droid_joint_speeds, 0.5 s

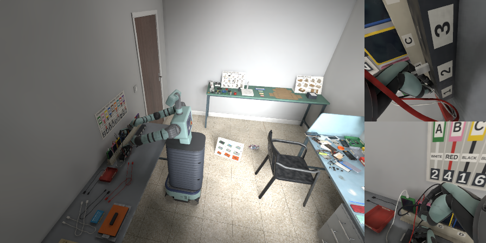R joints 82 0 -47 61 45 -60 102, 591 239 1021, 6 71 -71, 100 0 9, 0, tips 15 32 91, 16 43 92, 6 37 54. L joints 79 37 -99 78 59 -112 95, 597 275 829, 4 86 -50, -100 2 -4, 2, tips 10 -30 104, 17 -43 106, 1 -45 105. Torso joints 236. Base. Camera -317 1488 2147, 18 -81 -55, -98 -21 -1

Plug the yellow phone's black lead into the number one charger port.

[-0.01, 0.01, 0.00, 0.03, 0.00, -0.01, 0.01, 1.00, 0.000, 0.000, 0.000, 0.000, 0.000, 0.000, 0.000, 0.000, 0.000, 0.03, 0.00, 0.01, 0.05, 0.06, -0.08, 0.03, 0.70, -0.009, 0.087, 0.034, 0.005, -0.079, 0.026, -0.002, -0.053, 0.012, 0.000, 0.000, 0.000, 0.000]
